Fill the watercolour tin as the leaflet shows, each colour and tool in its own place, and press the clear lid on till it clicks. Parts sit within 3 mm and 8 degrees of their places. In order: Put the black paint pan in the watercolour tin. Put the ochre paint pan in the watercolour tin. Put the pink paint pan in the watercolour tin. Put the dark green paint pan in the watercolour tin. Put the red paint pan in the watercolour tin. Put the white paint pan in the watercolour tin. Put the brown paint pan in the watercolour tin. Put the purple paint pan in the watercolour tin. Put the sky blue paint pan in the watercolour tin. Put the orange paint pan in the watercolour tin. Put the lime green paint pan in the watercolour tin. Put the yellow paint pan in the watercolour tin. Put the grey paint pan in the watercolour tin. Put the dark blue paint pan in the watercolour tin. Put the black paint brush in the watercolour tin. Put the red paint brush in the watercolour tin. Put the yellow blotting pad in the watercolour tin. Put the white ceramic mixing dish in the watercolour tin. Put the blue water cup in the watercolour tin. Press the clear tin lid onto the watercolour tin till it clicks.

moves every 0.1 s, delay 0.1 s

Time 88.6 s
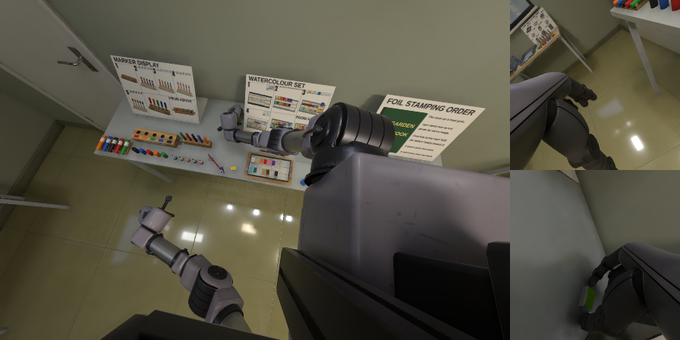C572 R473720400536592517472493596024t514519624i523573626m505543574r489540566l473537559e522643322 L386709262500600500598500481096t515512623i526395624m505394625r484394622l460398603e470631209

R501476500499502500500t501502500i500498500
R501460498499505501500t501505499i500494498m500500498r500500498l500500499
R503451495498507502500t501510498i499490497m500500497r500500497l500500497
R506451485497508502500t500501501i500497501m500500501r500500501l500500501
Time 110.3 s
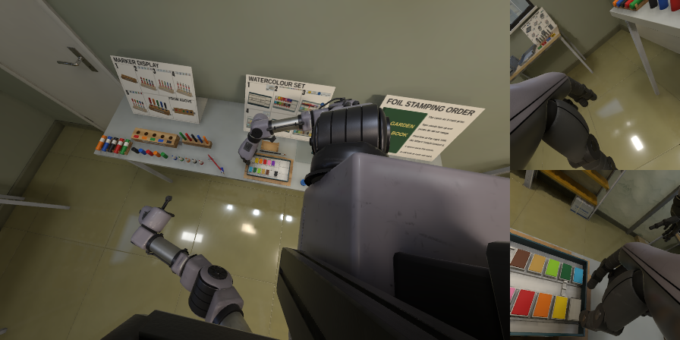C572 R488711332499600505443503418017t515523625i522567625m505543574r489540565l473538559e572627337 L386709262500600500598500481096t515512623i526395624m505394625r484394622l460398603e470631209

R445500498499525500500t500504500
R446500497499524500500t500503499m500500499
R447500497499524500500t500507498i499494498m500500497r500500498l500500498
R447500497499524500500t500499500i500501500m500500499r500500501l500500499
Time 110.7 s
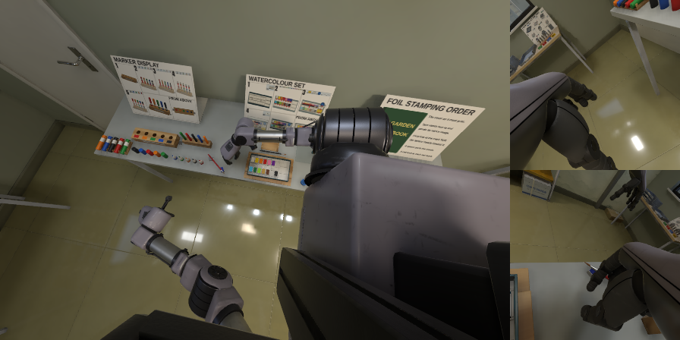C572 R466711331500600502418501443010t515529624i522563625m505543574r489540566l473538560e558641324 L386709262500600500598500481096t515512623i526395624m505394625r484394622l460398603e470631209

R454500497500520501500t500502500i500497500r500500499
R464500498500516501500t500504499i499496499m500500497r500500497l500500498
R481501499500509500500r500500497
R494501499501503500500t499498501i500503501m500500502r500500502l500500501
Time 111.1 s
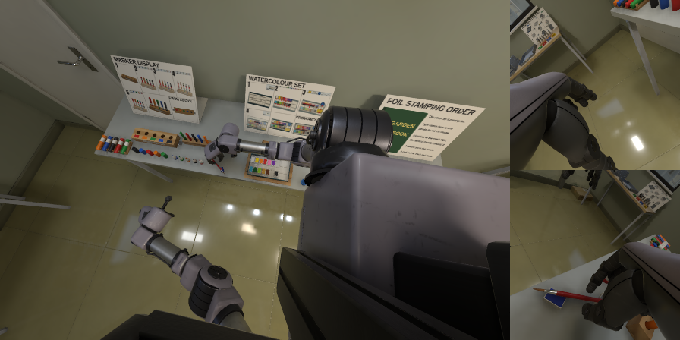C572 R446711330500600500404500471004t515532623i522559625m505543572r489540564l473538558e543649312 L386709262500600500598500481096t515512623i526395624m505394625r484394622l460398603e470631209

Rt500496502
hold
R500501500l500500501
R501508500i500501500
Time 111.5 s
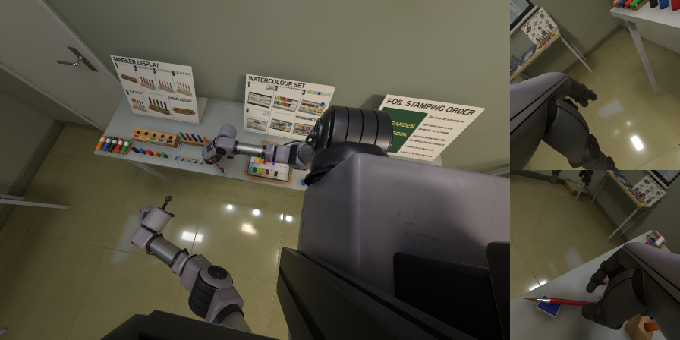C572 R444711330501600500404501473007t515530625i522562626m505543574r489540566l473538559e541650310 L386709262500600500598500481096t515512623i526395624m505394625r484394622l460398603e470631209

R501515500500500501500
R501516500
R500512500
R500507500
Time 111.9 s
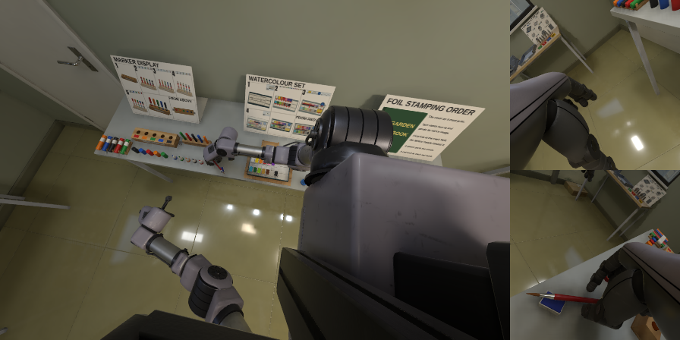C572 R444716330500600500404500473008t515530625i522563626m505543574r489540566l473538559e540650309 L386709262500600500598500481096t515512623i526395624m505394625r484394622l460398603e470631209

hold
R500501500
Rt500503500i500498500
Rt500507500i500495500
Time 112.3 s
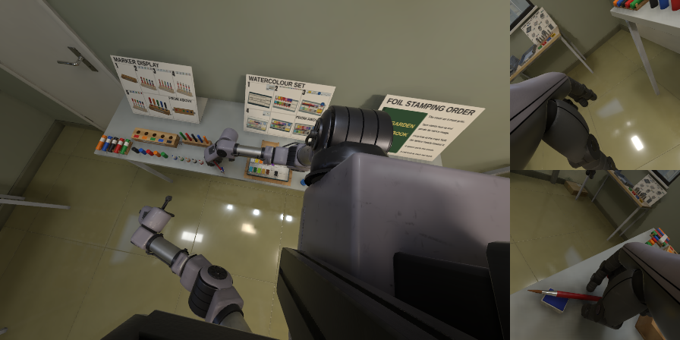C572 R444718330500600500404500473008t515530625i522563626m505543574r489540566l473538559e540650309 L386709262500600500598500481096t515512623i526395624m505394625r484394622l460398603e470631209

hold
Rt500506500i500494500
Rt500506500i500495500
Rt500506500i500494500
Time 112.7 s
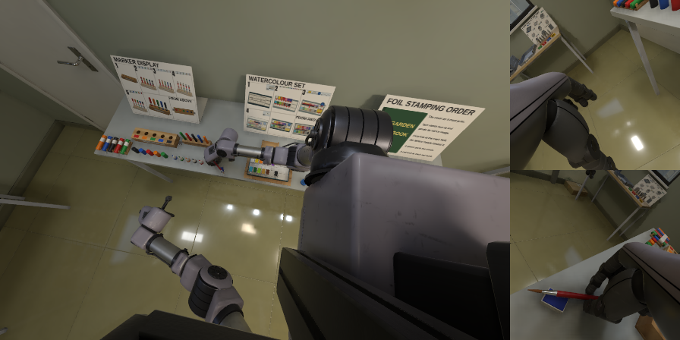C572 R444718330500600500404500473000t515537625i521558626m505543574r489540566l473538559e540650308 L386709262500600500598500481096t515512623i526395624m505394625r484394622l460398603e470631209

Rt501504498i500496498
Rt501508496i499492496m500500497r500500497l500500498
hold
R500497500t501510497i499491497m500500497r500500497l500500497
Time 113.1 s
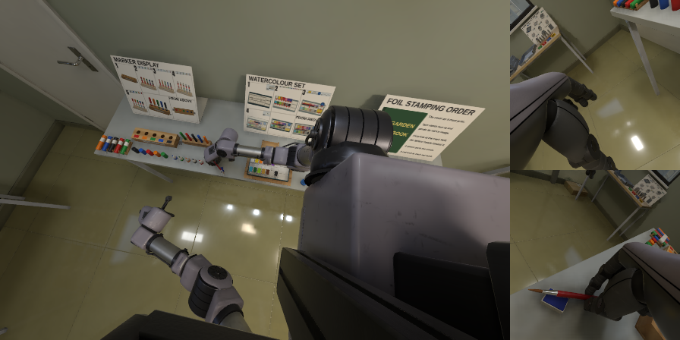C572 R444718330500600500404500473000t515538625i521556626m505544574r489540565l473538559e540650308 L386709262500600500598500481096t515512623i526395624m505394625r484394622l460398603e470631209

R502493500t502509498m500500497r500500497
R512491502m500500497r500500497l500500498
R524492503m500500497r500500497l500500498
R537496504
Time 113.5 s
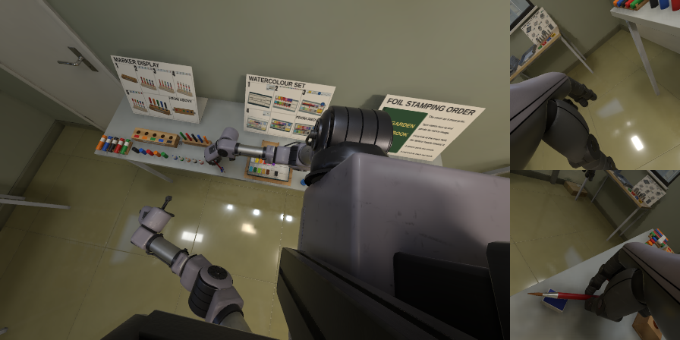C572 R446716330499600500404500473000t514539625i521555626m505544569r489540561l473538556e543650310 L385709262500600500598500481096t515512623i526395624m505394625r484394622l460398603e470631209

R545500504m500500497r500501498l500501498
R540506504
R529510503
R514507501m500501499r500501499l500501499
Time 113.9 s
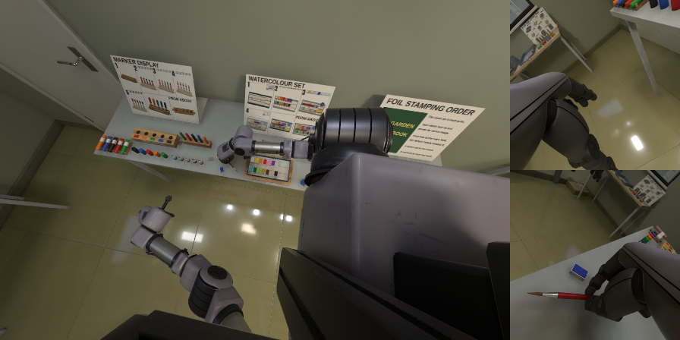C572 R463716332500600501404500473000t514539625i521555626m505544566r488541559l473538553e560645315 L386709263500600500598500481096t515512623i526395624m505394625r484394622l460398603e469631209

R505503500
hold
hold
R500504500
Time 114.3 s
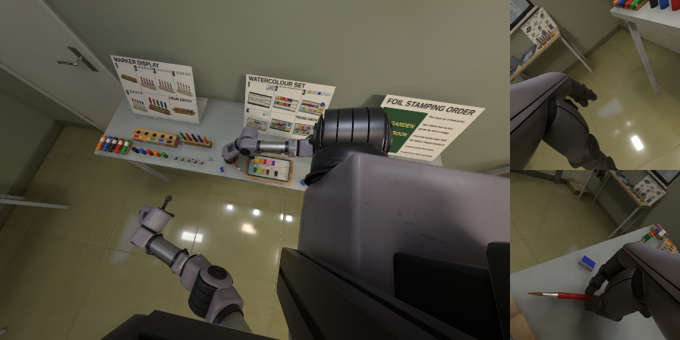C572 R467718332499600500404500473000t514539625i521555626m505545565r488542558l472539553e563644316 L386709262500600500598500481096t515512623i526395624m505394625r484394622l460398603e470631209

R500508500499500499500
R499508500t503509498
R499504500t503507498i500493498
R500502500t501502499i500498499
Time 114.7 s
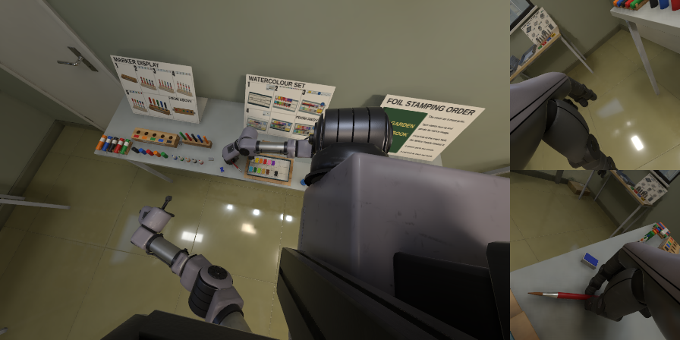C572 R467720332500600499404500473000t514539625i521555626m505545565r488542558l472539553e561645315 L386709262500600500598500481096t515512623i526395624m505394625r484394622l460398603e470631209

Rt499500500i500500499
Rt499499500i500501500
Ri500501500
Rt500498500
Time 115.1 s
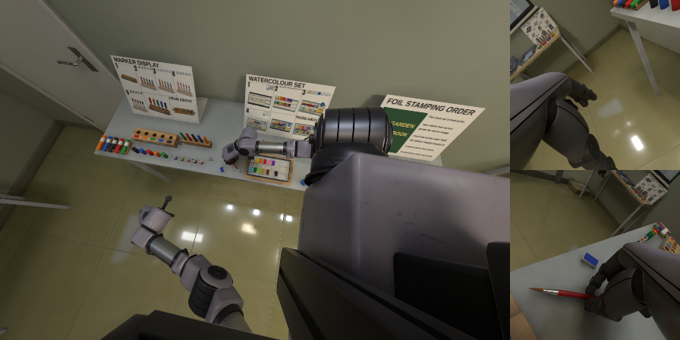C572 R467720332500600499404500473000t514538625i521557626m505545565r488542558l472539553e561645315 L386709262500600500598500481096t515512623i526395624m505394625r484394622l460398603e470631209

Rt500496500i500503500
Rt500492500i501506500m500499503r500499502l500499502
Rt500491500m500499505r500499505l500499504
Rt501492500i501505500m500500506r500499506l500499505
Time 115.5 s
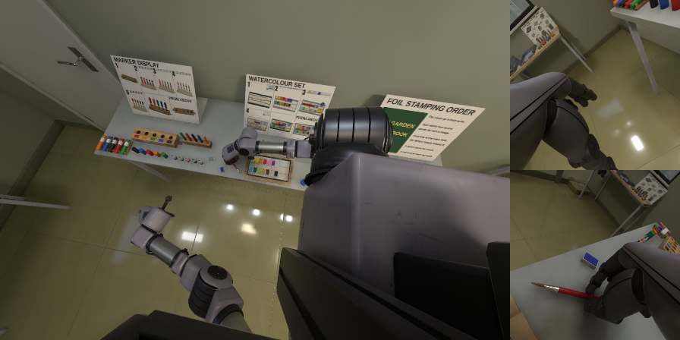C572 R467720332500600499404500473000t514536624i522559625m505544566r488541558l473539553e561645315 L386709262500600500598500481096t515512623i526395624m505394625r484394622l460398603e470631209

Rt501494500m500500506r500499505l500499504
Rt500498500i500501500m500500505r500499504l500499503
Rt500503500i500498500m500500502r500500502
Rt500509498i499494498m500500498r500501498l500500499
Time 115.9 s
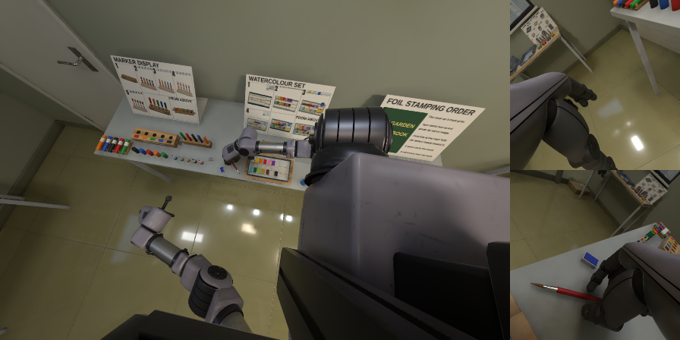C572 R467720332500600499404500473008t515530624i522563625m505544573r489540565l473537559e561645315 L386709262500600500598500481096t515512623i526395624m505394625r484394622l460398603e470631209

Rm500500497r500500497l500500497
R500499500t501508498i500494498m500500497r500500497
R495488501500502500500t501507498i500494498m500500497r500500497l500500498
R488478503501506500500m500500497l500500498
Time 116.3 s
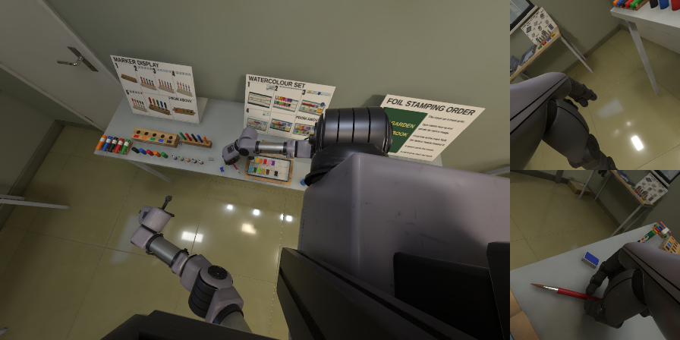C572 R467720332500600499404500473000t515538622i521556623m505544571r489540563l473537557e561645315 L386709262500600500598500481096t515512623i526395624m505394625r484394622l460398603e470631209

R474481507501511500500t500497501i500502501m500500499r500500499l500500499
R460490510500516500500t499486503i501513503m500500503r500500503l500500502
R452496511500518501500t499479503i502519503m500500506r500500505l500500504
R453499511501518501500t499482502i501516502l500500504
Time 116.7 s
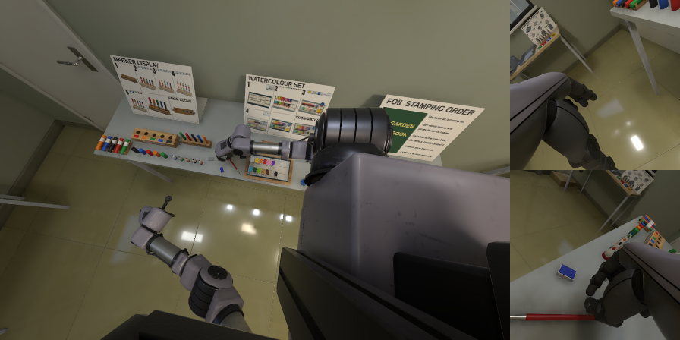C572 R456713335501600500401501489000t515537623i521558624m505544570r489540562l473537556e554647313 L386709262500600500598500481096t515512623i526395624m505394625r484394622l460398603e470631209

R459500510501516500500
R468500508501512500500t500496500
R482500505501507500500
R495500501
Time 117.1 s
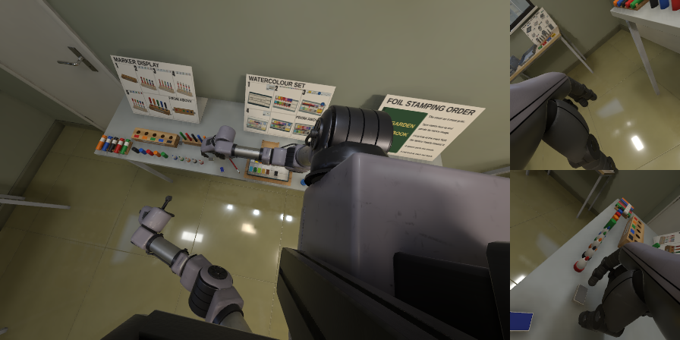C572 R439713339500600500401500512024t515519625i523573626m505544574r489540566l473537560e537651307 L385709262500600500598500481096t515512623i526395624m505394625r484394622l460398603e470631209

hold
hold
R498508500
R497516500500501500500
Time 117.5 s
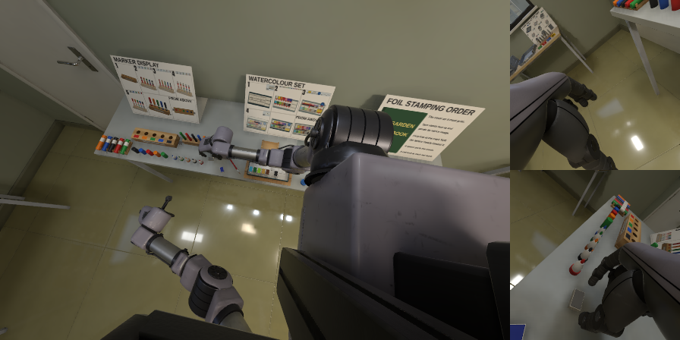C572 R437713339500600500401500514024t515519624i523574626m505544574r489540566l473537560e535651306 L386709262500600500598500481096t515512623i526395624m505394625r484394622l460398603e470631209

R498516499500502500500
R500512500
R501507501
R500503500t501503500i500498500
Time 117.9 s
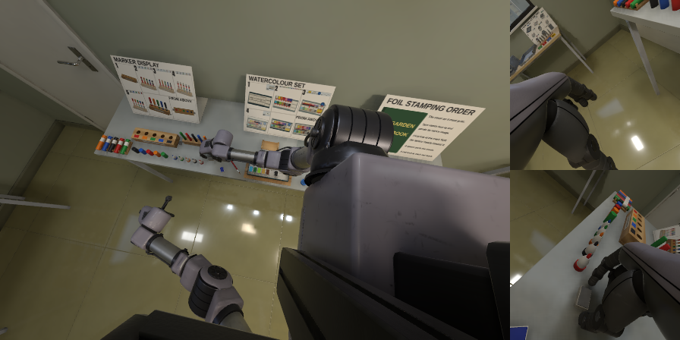C572 R437719339500600500401500516024t515519624i523574626m505544574r489540566l473537560e532651305 L386709262500600500598500481096t515512623i526395624m505394625r484394622l460398603e470631209

Rt500506500i499494500
Rt500506500
Rt500505500i500494500
Rt500504500i499494500
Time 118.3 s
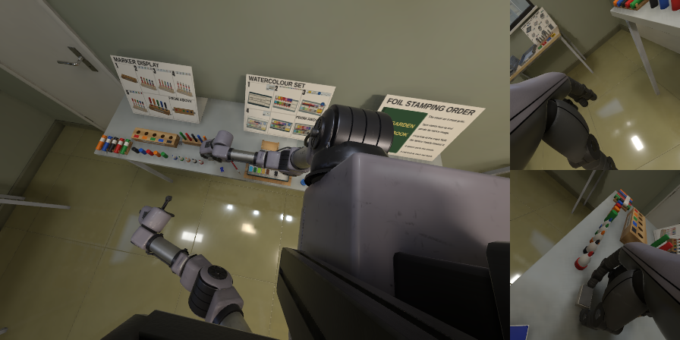C572 R437720339500600500401500516017t515524624i522569626m505544574r489540566l473537560e532651305 L386709262500600500598500481096t515512623i526395624m505394625r484394622l460398603e470631209

Rt500501500i500498500
R500501500t501505499i500494498m500500499l500500499
Rt501511497i499490496m500500497r500500497l500500498
R501498500499501500500t501513497i499487496l500500497
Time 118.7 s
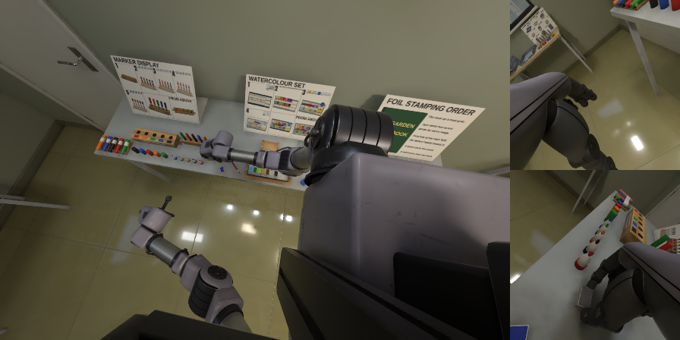C572 R437720339500600500401500516014t515525625i522566626m505544574r489540566l473537559e532651305 L386709262500600500598500481096t515512623i526395624m505394625r484394622l460398603e470631209

R506487499499505500500t501513497m500500497r500500497
R514477497498511500500t502513497m500500497r500500497l500500498
R529481493497520499500t503513497m500500497l500500498
R544489489495527499500m500500497r500500497l500500498
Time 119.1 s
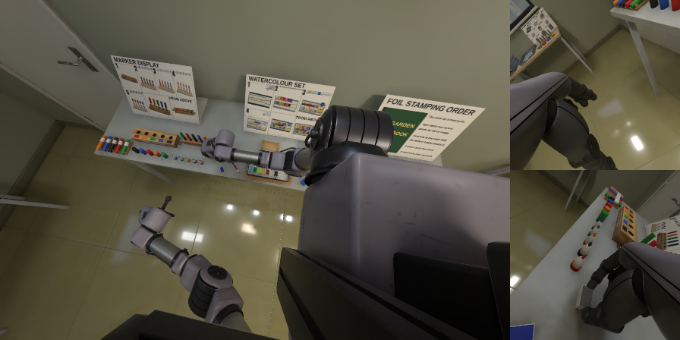C572 R441713338500600498404500527013t513526624i522565625m505544570r489540561l473537556e537652304 L385709262500600500598500481096t515512623i526395624m505394625r484394622l460398603e470631209

R551496486494530499500
R552500487495530499500m500500497r500501497l500501498
R552501487495530500500
R551501486495530501500m500500497r500501498l500501498
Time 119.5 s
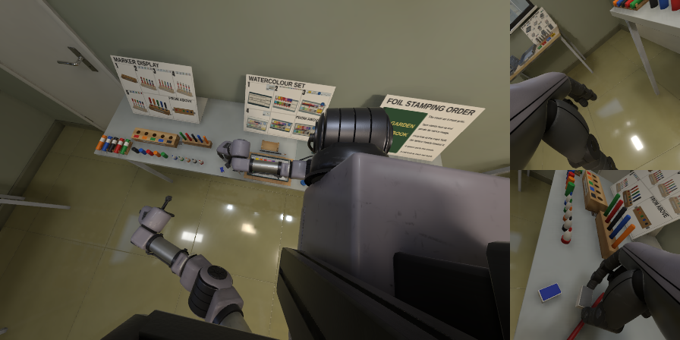C572 R462712332498600491425505565013t514526624i522565625m505544566r488541558l473538554e556651296 L386709262500600500598500481096t515512623i526395624m505394625r484394622l460398603e470631209

R553501486495530501500
R553502486495530502500
R552502487495530502500t503513497m500501498r500501499l500501499
R553501486495530503500
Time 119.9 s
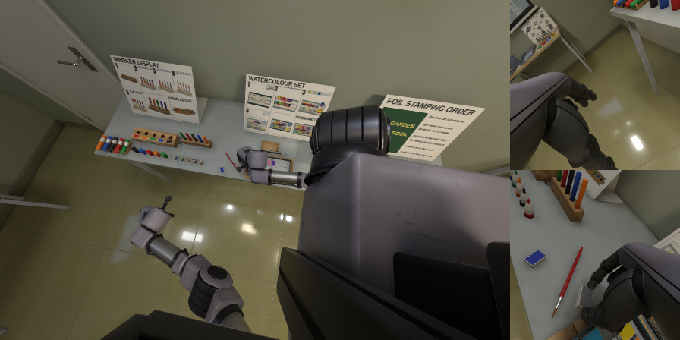C572 R485712326490598485461509591013t514526624i522565625m505544564r488542556l473539552e573646286 L386709262500600500598500481096t515512623i526395624m505394625r484394622l460398603e470631209

R552501486496530504500
R553501485496530504500
R552502485497530504500
R550503486498529504500
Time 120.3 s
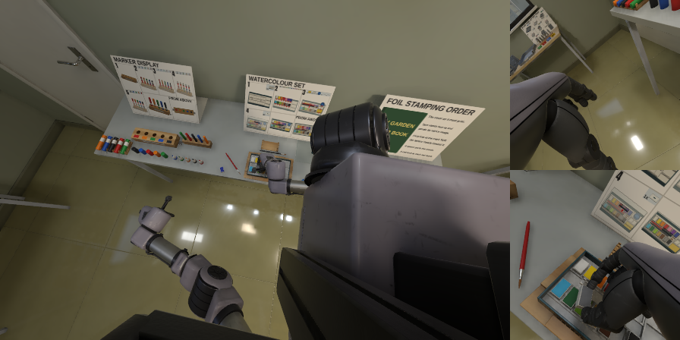C572 R507712320477597487503514599014t514526624i522565625m505545562r488543556l472539551e588637275 L386709262500600500598500481096t515512623i526395624m505394625r484394622l460398603e470631209

R543506488498525504500
R531508491499518503500
R516506496499510501500
R505503498499504500500
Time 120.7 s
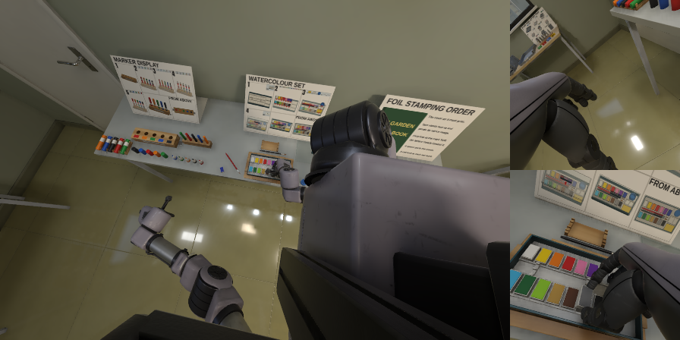C572 R523714316469595494535517592014t514526624i522565625m505545562r488543556l472539551e596629267 L386709262500600500598500481096t515512623i526395624m505394625r484394622l460398603e470631209

hold
R500500500
R500500500500500500500
R500504500501501503500
R501508500501501506500
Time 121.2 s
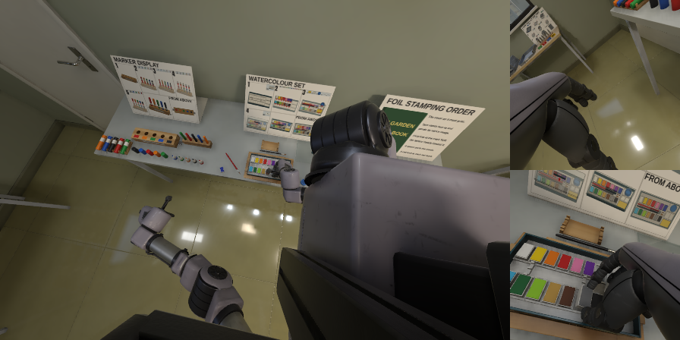C572 R524715316469595494536518592014t514526624i522565625m505545562r488543556l472539551e596629267 L386709262500600500598500481096t515512623i526395624m505394625r484394622l460398603e470631209

R501508499
R501505500500500500500
R499501502499499493500
R499500503497498486500
